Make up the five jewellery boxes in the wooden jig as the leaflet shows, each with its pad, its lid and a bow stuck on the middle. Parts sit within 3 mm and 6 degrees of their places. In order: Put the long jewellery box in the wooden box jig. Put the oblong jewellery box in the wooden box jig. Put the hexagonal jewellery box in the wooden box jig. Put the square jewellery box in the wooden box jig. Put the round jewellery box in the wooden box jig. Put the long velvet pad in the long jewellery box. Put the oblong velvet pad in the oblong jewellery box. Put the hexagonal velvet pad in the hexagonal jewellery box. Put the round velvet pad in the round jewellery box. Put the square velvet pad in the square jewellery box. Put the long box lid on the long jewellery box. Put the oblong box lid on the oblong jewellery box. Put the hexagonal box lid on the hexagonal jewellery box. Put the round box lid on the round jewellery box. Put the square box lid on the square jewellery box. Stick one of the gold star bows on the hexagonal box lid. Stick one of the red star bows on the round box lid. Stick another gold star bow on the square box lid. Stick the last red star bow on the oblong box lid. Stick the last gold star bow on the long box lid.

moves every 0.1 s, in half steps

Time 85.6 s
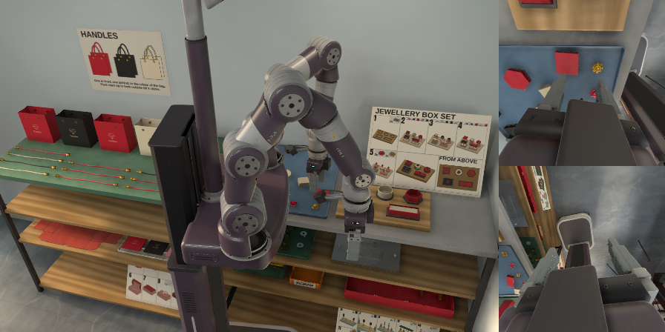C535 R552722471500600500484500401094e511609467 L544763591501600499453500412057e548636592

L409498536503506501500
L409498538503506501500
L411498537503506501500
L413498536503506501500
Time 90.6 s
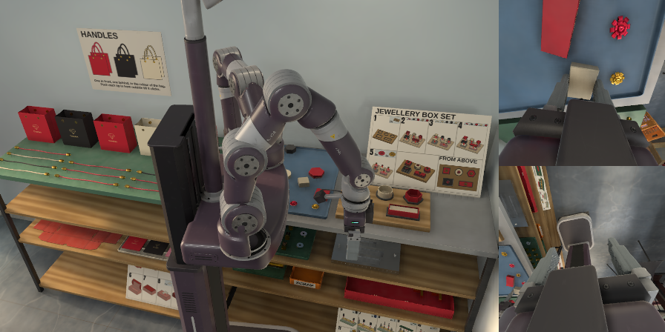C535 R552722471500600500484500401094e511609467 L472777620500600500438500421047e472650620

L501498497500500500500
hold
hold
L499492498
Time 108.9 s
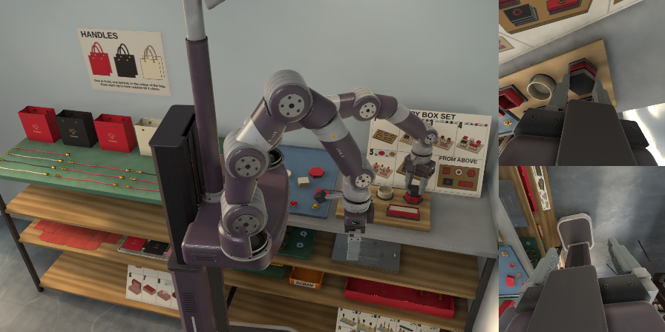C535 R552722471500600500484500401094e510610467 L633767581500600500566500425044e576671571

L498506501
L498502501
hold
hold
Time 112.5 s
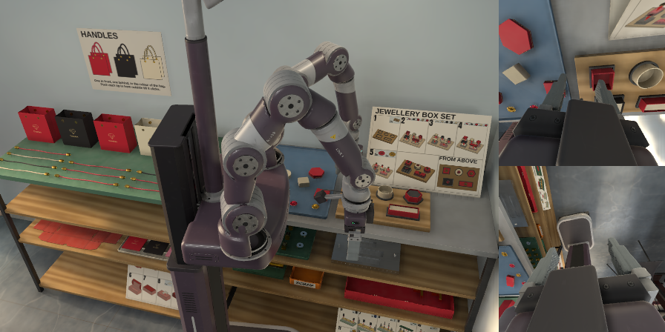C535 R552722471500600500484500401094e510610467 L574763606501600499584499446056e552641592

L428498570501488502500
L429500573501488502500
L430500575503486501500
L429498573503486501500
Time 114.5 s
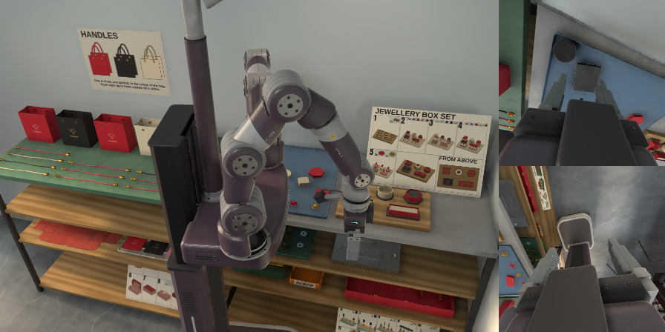C535 R552722471500600500484500401094e510610467 L495764683501600499599499490056e496659633

L444520556501490502500
L466532536
L486540515503498501500
L496532506
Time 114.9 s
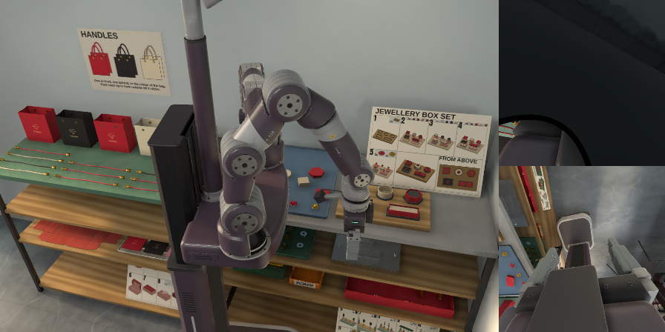C535 R552722471500600500484500401094e510610467 L487769691501600499600499494056e492672636

L499520503
hold
hold
L501498497
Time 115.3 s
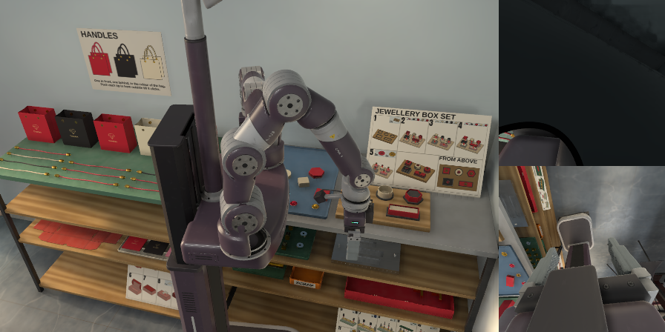C535 R552722471500600500484500401094e510610467 L487773692500600500600500494056e492675636

hold
L501500497
L501504497
L501508497
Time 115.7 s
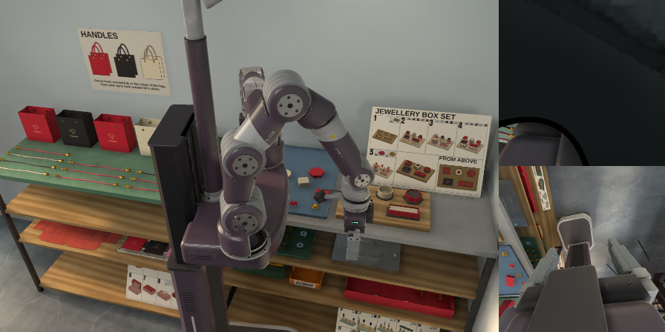C535 R552722471500600500484500401094e510610467 L487774692500600500600500494056e492675636

L501510497
L503512497
L503512497
L501510497
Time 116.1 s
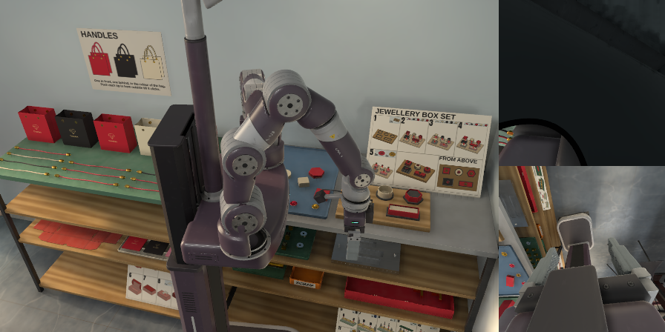C535 R552722471500600500484500401094e510610467 L488777692500600500600500494056e492677636

hold
L499500498
hold
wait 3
L501496497
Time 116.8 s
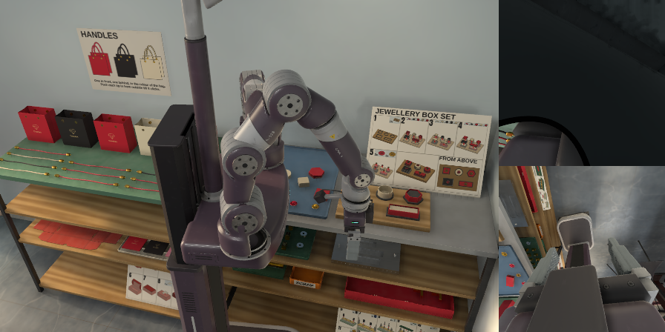C535 R552722471500600500484500401094e510610467 L488778692500600500600500494056e492678636

L503496497
hold
hold
hold
L499498498500498500497
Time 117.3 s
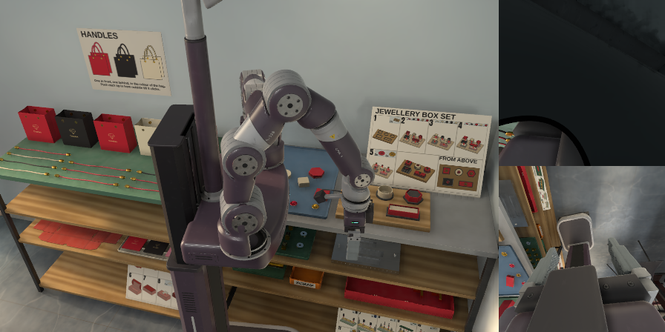C535 R552722471500600500484500401094e510610467 L488778691500600500600500495056e492678636

hold
L501498497500500500497
L501498497500502500497
L499498498500500500497
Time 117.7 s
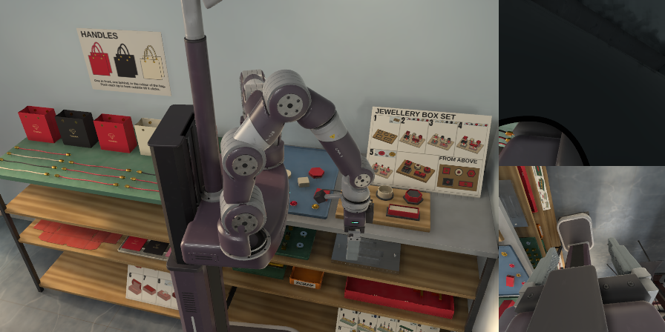C535 R552722471500600500484500401094e510610467 L488778691500600500600500495050e492678636

L499498498502500499497
L499498498502500499497
L501498497500500500497
hold
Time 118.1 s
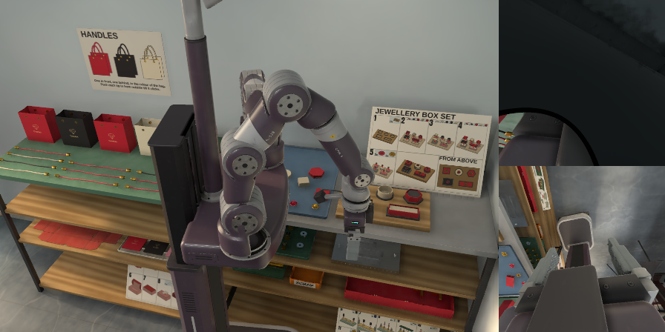C535 R552722471500600500484500401094e510610467 L488778691500600500600500495046e492678636

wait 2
L500498500500500500497
hold
L499498498
hold
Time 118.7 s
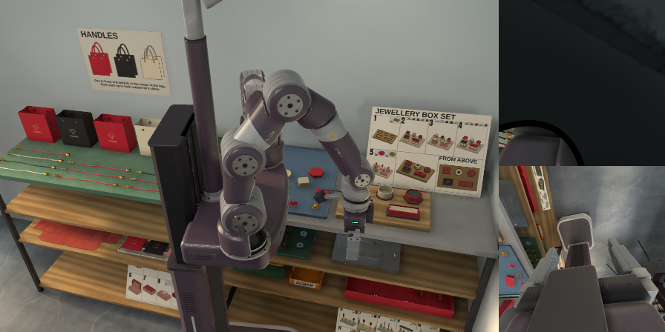C535 R552722471500600500484500401094e510610467 L488778692500600500600500495046e492678636

L499494498
L499488498
L499476498
L499462498
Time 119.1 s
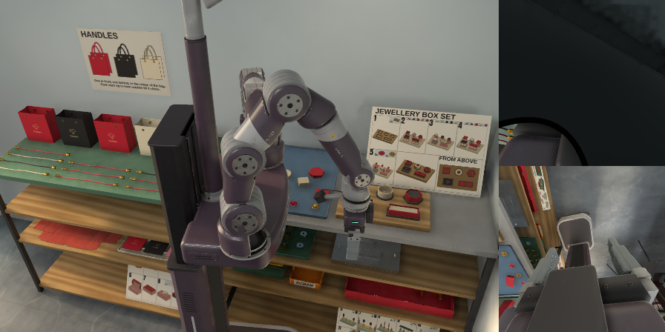C535 R552722471500600500484500401094e510610467 L488775692500600500600500495046e492676636

L501444497
L504430494
L521436481
L545456456500502500500
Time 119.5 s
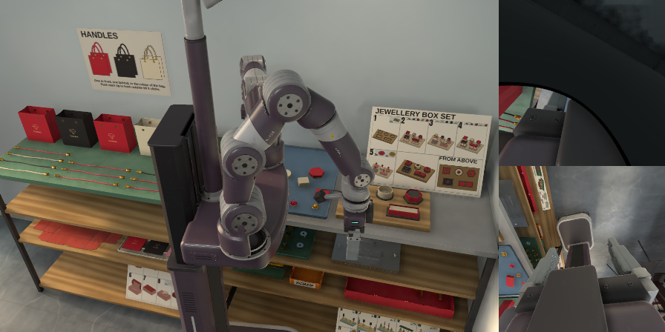C535 R552722471500600500484500401094e510610467 L491762689500600501600500495046e493663634

L563476440500506500500
L568488432
L570496431498504501500
L570498431497506499500
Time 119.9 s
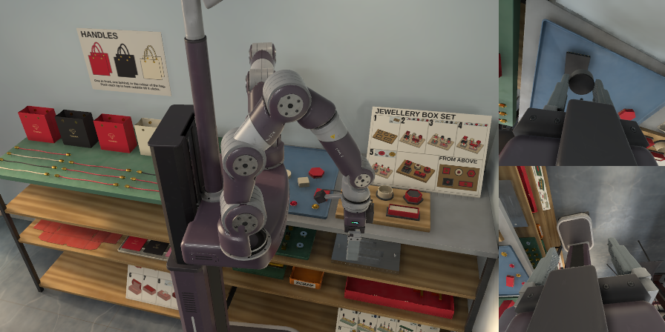C535 R552722471500600500484500401094e510610467 L506760675500600501600500491046e502651629

L570500431497506499500
L570500429
L570500429500504500500
L568498432499506498500
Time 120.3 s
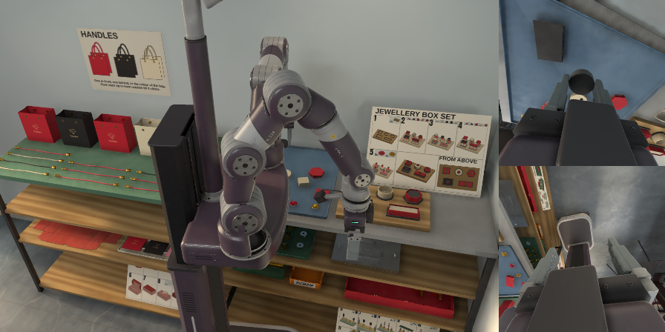C535 R552722471500600500484500401094e510610467 L522760660500600501599501488046e512644623

L568498432497506499500
L570498431
L570498431499504498500
L570498431499506498500
